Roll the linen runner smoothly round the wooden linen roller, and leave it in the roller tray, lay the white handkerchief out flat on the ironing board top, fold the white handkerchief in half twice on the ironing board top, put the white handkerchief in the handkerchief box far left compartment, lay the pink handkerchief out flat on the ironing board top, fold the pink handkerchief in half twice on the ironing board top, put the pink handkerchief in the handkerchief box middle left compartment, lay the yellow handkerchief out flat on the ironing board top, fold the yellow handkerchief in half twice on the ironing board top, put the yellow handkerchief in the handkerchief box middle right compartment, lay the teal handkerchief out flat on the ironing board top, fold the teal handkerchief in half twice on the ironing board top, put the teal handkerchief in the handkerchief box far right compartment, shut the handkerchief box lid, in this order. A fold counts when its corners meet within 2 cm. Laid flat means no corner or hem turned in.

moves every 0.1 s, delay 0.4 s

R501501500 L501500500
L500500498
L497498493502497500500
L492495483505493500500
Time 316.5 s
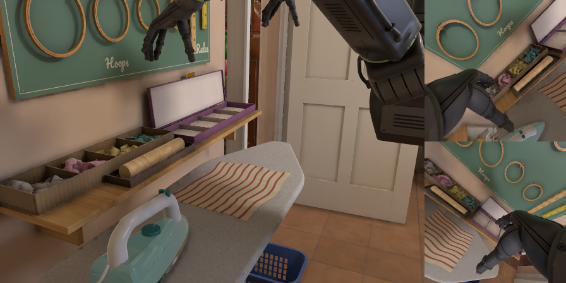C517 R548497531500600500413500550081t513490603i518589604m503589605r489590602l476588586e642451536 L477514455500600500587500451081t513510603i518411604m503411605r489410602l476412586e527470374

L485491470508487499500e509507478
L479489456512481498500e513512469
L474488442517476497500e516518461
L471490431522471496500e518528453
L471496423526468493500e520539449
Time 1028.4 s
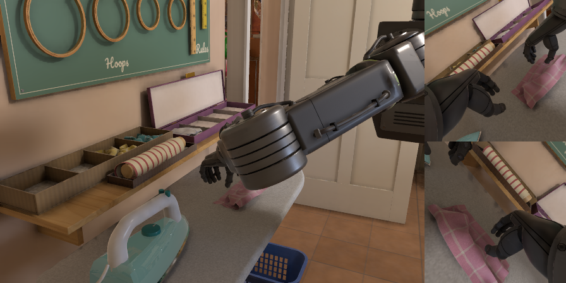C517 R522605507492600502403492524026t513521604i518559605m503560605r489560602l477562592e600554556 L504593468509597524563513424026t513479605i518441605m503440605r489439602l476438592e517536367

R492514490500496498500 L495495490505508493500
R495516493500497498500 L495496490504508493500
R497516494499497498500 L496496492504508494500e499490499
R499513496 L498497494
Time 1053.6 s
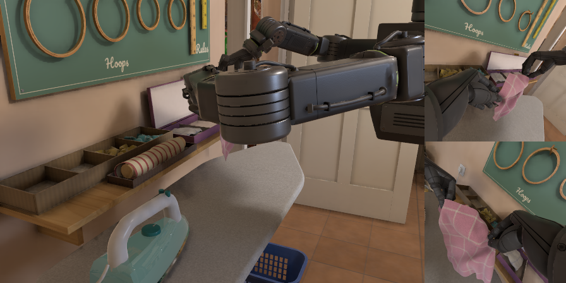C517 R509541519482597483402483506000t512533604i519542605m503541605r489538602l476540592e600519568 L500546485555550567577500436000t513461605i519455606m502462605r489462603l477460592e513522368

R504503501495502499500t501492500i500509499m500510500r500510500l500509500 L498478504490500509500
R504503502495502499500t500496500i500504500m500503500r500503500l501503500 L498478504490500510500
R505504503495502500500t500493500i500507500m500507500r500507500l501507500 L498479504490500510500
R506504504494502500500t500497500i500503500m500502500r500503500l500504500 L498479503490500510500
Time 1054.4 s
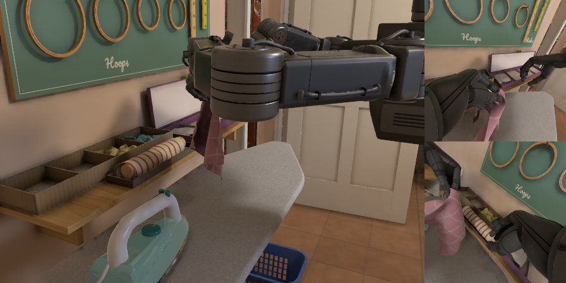C517 R510541520483596476402485510011t513528604i518551605m504551605r489551602l477552592e602520569 L498536486547567558577501436000t513461605i519455606m502462605r489462603l477460592e510515372

R510506507490502500500e517504505 L499485503491500508500
R511507509486503501500 L499486503493500508500
R513508511482503502500 L500487504494500507500
R514509512480503502500 L501488505494500507500
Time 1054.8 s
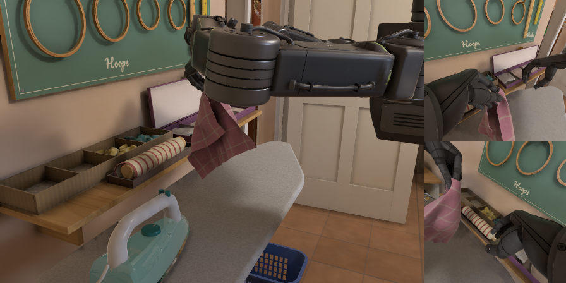C517 R512543521483594470402486513025t513521604i518559605m503558605r489559602l477560592e606522570 L497530487539578549576503435000t514461605i519455606m502463604r489462603l477460592e508509377

R516512515479503502500 L501488505494500506500
R518514516479503502500 L501489505495501506500
R521515518480503502500 L501489505495501506500
R523515518480503503500 L502490505495501506500
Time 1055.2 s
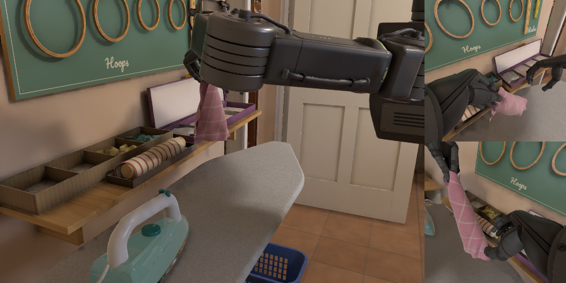C517 R515544523481590460402487517033t513517604i518563605m503562605r489563602l477565592e612524571 L496527488533584543576503435000t514461605i519454606m503463604r489462603l477460592e508506380

R525516519480503502500 L502490505494500507500
R525516520479503502500 L502491505494500507500
R526517522479503502500 L502491506494500507500
R526518522479503502500 L502492506495501506500
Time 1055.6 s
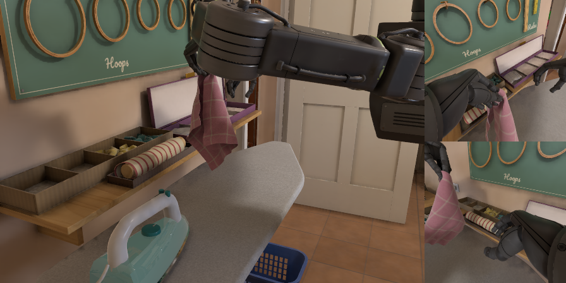C517 R519548527478578442403490523033t513517604i518563605m503562605r489563602l477565592e622528573 L496523490528588538575504434000t514460605i519454607m503463604r489462603l477460592e507503383

R528520524480504503500 L502493507495501506500e500486513
R529522525480504503500 L502494506495501506500
R530522527480504503500 L502495506494500506500
R529521526480503502500 L502495506495500506500
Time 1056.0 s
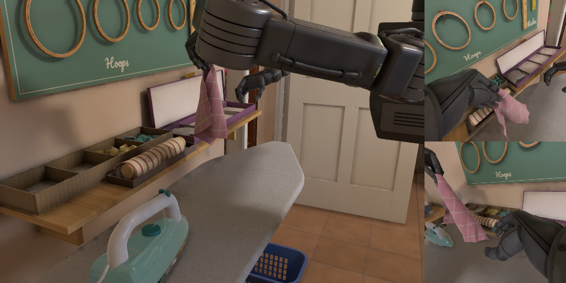C517 R527552533474563427404493528033t513517604i518563605m503562605r489563602l477565592e634531573 L496520491522592532575505434000t514460605i519454607m503463604r489462603l477460592e506499387

R521515520485502502500 L502496504496500505500
R513509512 L501498502
hold
R502502500
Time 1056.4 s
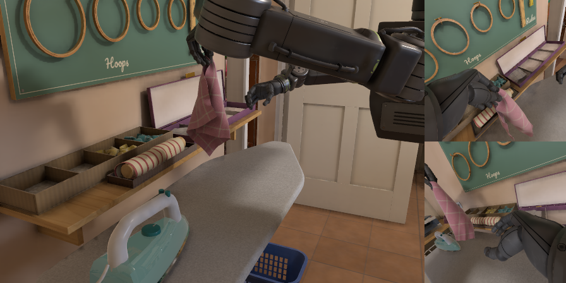C517 R535557540470546416405497532033t513517604i518563605m503562605r489563602l477565592e645534571 L496518493516595527574506433000t514460605i519454607m503463604r489462603l477460592e506495391

hold
hold
hold
hold
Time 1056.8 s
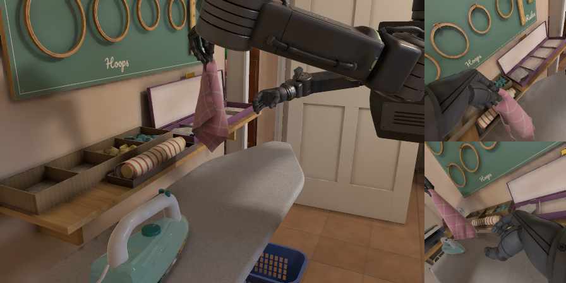C517 R540561545468534412406500534033t513517604i518563605m503562605r489563602l477565592e650536569 L496517494512596523573507432000t514460605i519454607m503463604r489462603l477460592e507493394

R501501498
hold
R501501498
hold
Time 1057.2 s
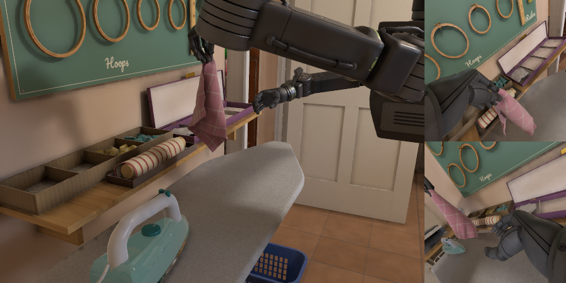C517 R540561545468534412406500534033t513517604i518563605m503562605r489563602l477565592e650536569 L496517494512596523573507432000t514460605i519454607m503463604r489462603l477460592e507493394

hold
hold
hold
hold
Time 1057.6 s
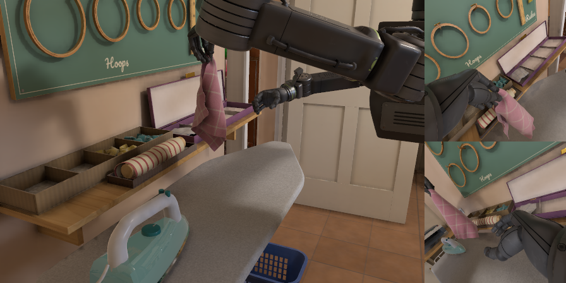C517 R540561545468534412406500534033t513517604i518563605m503562605r489563602l477565592e650536569 L496517494512596523573507432000t514460605i519454607m503463604r489462603l477460592e507493394

hold
hold
hold
hold
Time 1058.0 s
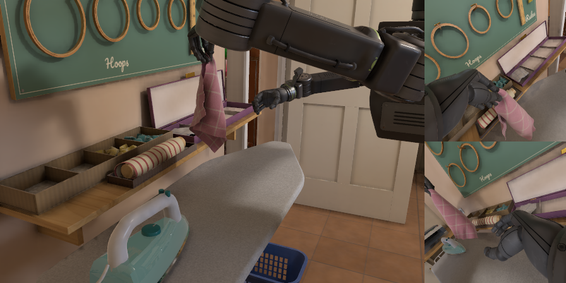C517 R540561545468534412406500534033t513517604i518563605m503562605r489563602l477565592e650537569 L496517494512596523573507432000t514460605i519454607m503463604r489462603l477460592e507493394

hold
hold
hold
hold
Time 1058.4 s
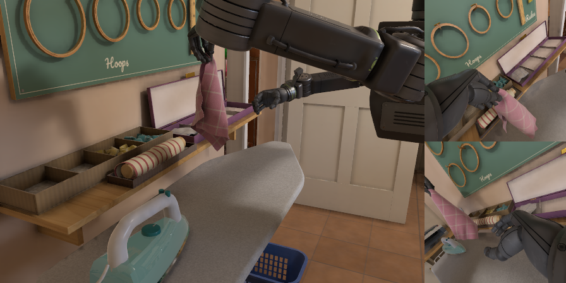C517 R540561545468534412406500534033t513517604i518563605m503562605r489563602l477565592e650537569 L496517494512596523573507432000t514460605i519454607m503463604r489462603l477460592e507493394

hold
hold
hold
hold
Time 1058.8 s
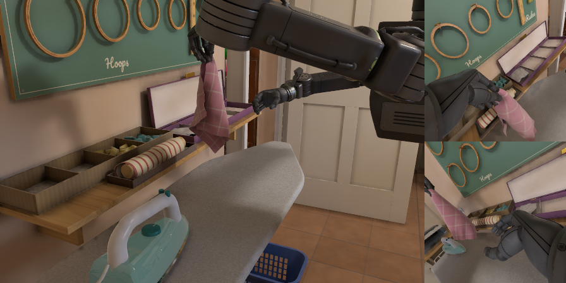C517 R540561545468534412406500534033t513517604i518563605m503562605r489563602l477565592e650537569 L496517494512596523573507432000t514460605i519454607m503464604r489462603l477460592e507493394

hold
hold
hold
hold
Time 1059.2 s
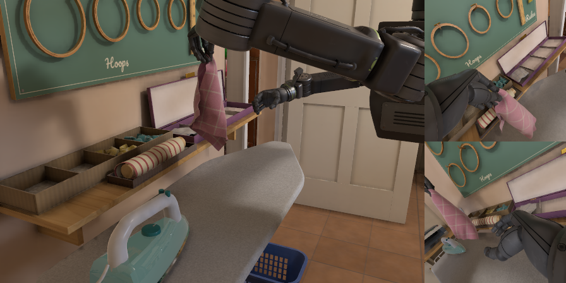C517 R540561545468534412406500534033t513517604i518563605m503562605r489563602l477565592e650537569 L496517494512596523573507432000t514460605i519454607m503463604r489462603l477460592e507493394

hold
hold
hold
hold
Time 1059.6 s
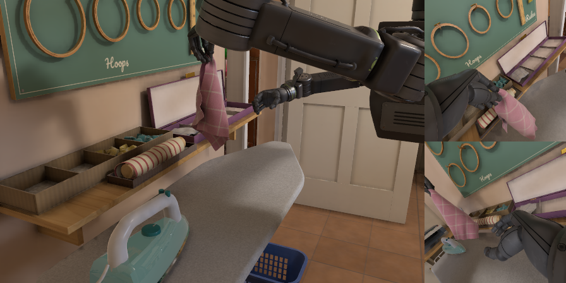C517 R540561545468534412406500534033t513517604i518563605m503562605r489563602l477565592e650537569 L496517494512596523573507432000t514460605i519454607m503463604r489462603l477460592e507493394

hold
hold
hold
hold
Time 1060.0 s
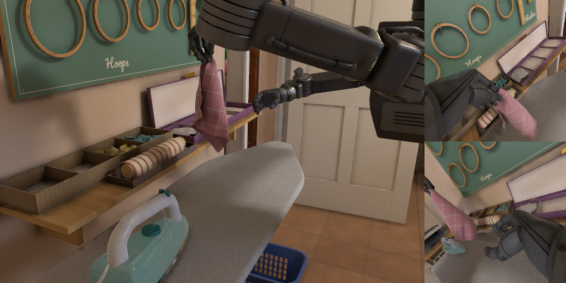C517 R540561545468534412406500534033t513517604i518563605m503562605r489563602l477565592e650537569 L496517494512596523573507432000t514460605i519454607m503463604r489462603l477460592e507493394

hold
hold
hold
hold
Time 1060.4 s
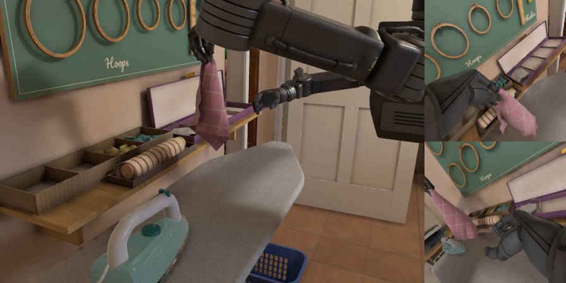C517 R540561545468534412406500534033t513517604i518563605m503562605r489563602l477565592e650537569 L496517494512596523573507432000t514460605i519454607m503463604r489462603l477460592e507493394

hold
hold
hold
hold
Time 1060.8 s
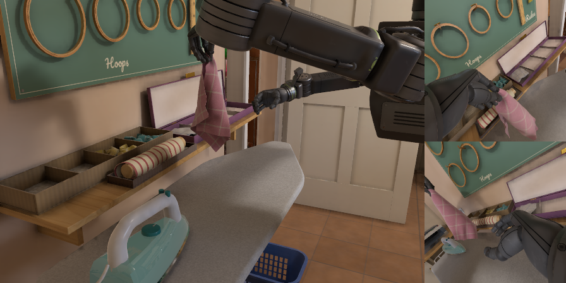C517 R540561545468534412406500534033t513517604i518563605m503562605r489563602l477565592e650537569 L496517494512596523573507432000t514460605i519454607m503464604r489462603l477460592e507493394

hold
hold
hold
hold
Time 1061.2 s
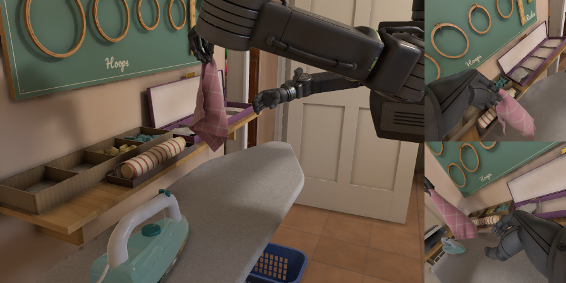C517 R540561545468534412406500534033t513517604i518563605m503562605r489563602l477565592e650537569 L496517494512596523573507432000t514460605i519454607m503464604r489462603l477460592e507493394

hold
hold
hold
hold
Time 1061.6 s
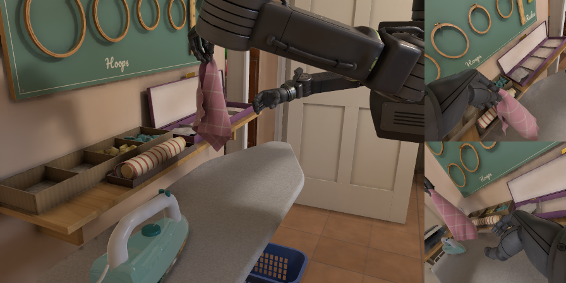C517 R540561545468534412406500534033t513517604i518563605m503562605r489563602l477565592e650537569 L496517494512596523573507432000t514460605i519454607m503464604r489462603l477460592e507493394

hold
hold
hold
hold
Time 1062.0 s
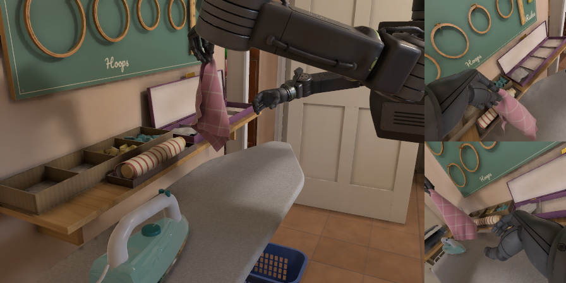C517 R540561545468534412406500534033t513517604i518563605m503562605r489563602l477565592e650537569 L496517494512596523573507432000t514460605i519454607m503464604r489462603l477460592e507493394

hold
hold
hold
hold
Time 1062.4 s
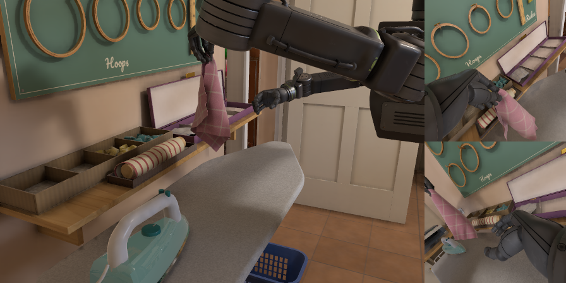C517 R540561545468534412406500534033t513517604i518563605m503562605r489563602l477565592e650537569 L496517494512596523573507432000t514460605i519454607m503464604r489462603l477460592e507493394

R503497490506497499500
R504494481513494499500t500504500i500499500m500499500r500499500l500498500
R505491473518492499500t501509499i500496500m500498500
R506490470520491499500t500501500i500501500m499500500r500498500
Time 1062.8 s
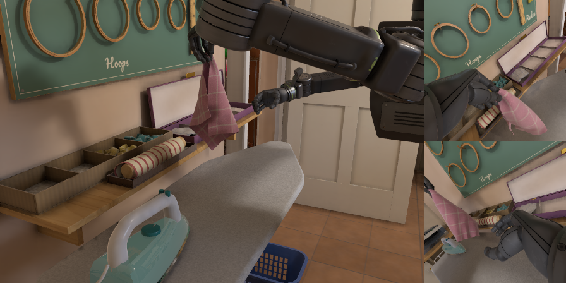C517 R540561545468534412406500534033t513517604i518563605m503562605r489563602l477565592e650537569 L496517494512596523573507432000t514460605i519454607m503464604r489462603l477460592e507493394

R505489470521491499500t500504500i500498500m500498500r500499500
R504489471521491499500t499497501i500501500m500501500r500499500l500499500
R502489470522491499500i500498500m500498500
R500489469521490499500i500498500r500499500l500498500
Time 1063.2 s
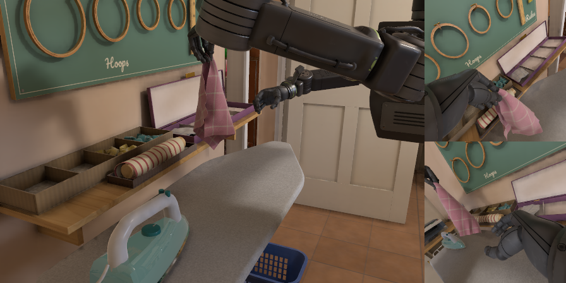C517 R541560541472543414405498530029t513520604i518561605m504562605r489562602l477564592e650534570 L496517494512596523573507432000t514460605i519454607m503464604r489462603l477460592e507493394

R498489469521490499500t500499500m500498500r500499500
R497489470521490499500t500501500m500498500r500498500l500498500e475495505
R497489471522491499500t500505499m500499500
R496490471522491499500t500501500i500499500m500499500
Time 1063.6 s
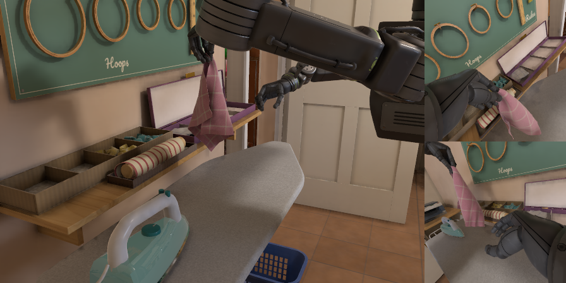C517 R542557532481561423402493519028t513520605i518561605m503561605r489561602l477563592e648530571 L496517494512596523573507432000t514460605i519454607m503464604r489462603l477460592e507493394

R494490472522491499500t500504499i500498500r500499500
R492491472521491500500t500499500i500499500m500499500
R489491473521491501500
R487491472521491502500
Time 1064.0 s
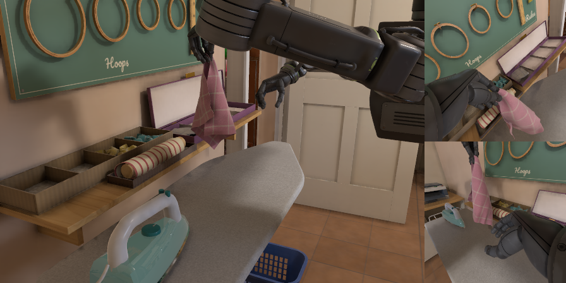C517 R542554523489577437401492507025t512521605i518559605m503559605r489559602l477561592e641529573 L496517494512596523573507432000t514460605i519454607m503464604r489462603l477460592e507493394

R486490471521491503500
R485491469521491503500
R484490467521491504500
R484490466521491504500e445481487
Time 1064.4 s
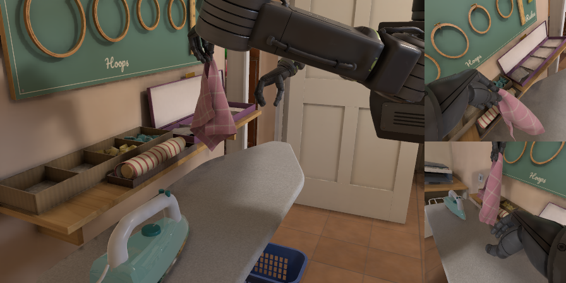C517 R540552516495589455400492496023t512522604i518557605m503558605r489558602l477560592e630528573 L496517494512596523573507432000t514460605i519454607m503465603r489462603l477460592e507493394

R485489465521491504500e446471485
R486489464521491503500e447463482
R486490465522491503500e449459478
R485491466521491503500e452457474
